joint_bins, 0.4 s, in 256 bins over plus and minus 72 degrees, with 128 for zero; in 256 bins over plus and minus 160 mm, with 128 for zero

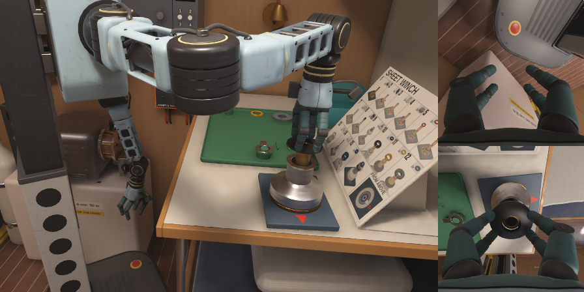R joints 90 87 -85 107 -88 95 -36, 408 -430 1052, -1 0 -100, -56 -83 0, 49, tips 19 -32 130, 19 33 131, -19 33 131, -19 -32 131. L joints 16 4 -111 15 -96 25 -128, 159 202 464, -20 2 -98, -90 -40 17, 46, tips 19 31 131, 19 -31 131, -19 -31 131, -19 31 131. Torso joints 754. Base. Camera -74 -879 1358, 45 76 -47, 87 -48 5

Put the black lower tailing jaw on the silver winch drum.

122 128 125 129 125 119 128 79 128 128 128 128 128 128 128 128 128 128 128 128 128 128 128 128 128 128 128 106 128 128 128 128 128 128 128 128 128 128 128 128 128 128 128 128
